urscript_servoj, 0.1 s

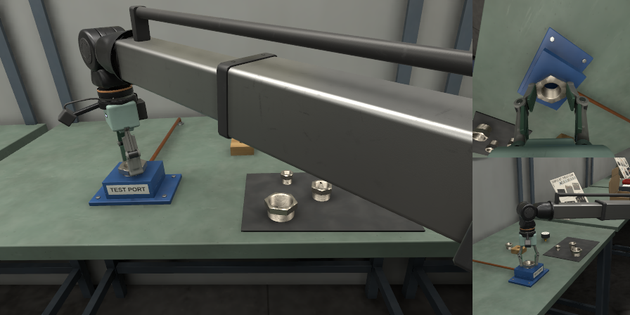R joints 41 96 215 215 1 -96 -75, 715 -586 68, 1 1 -100, 55 -83 0, 52. Torso joints 565. Base. Camera 443 -16 354, 8 -89 -44, -100 -6 -6
servoj([0.7242, 1.6731, 0.215, 0.215, 0.0089, -1.6716, -1.3093])
rq_move(118)
set_torso([0.565])
set_base([0.000, 0.000, 0.0000])

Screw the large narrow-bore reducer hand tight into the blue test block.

servoj([0.7235, 1.6722, 0.215, 0.215, 0.0063, -1.6659, -0.6896])
rq_move(144)
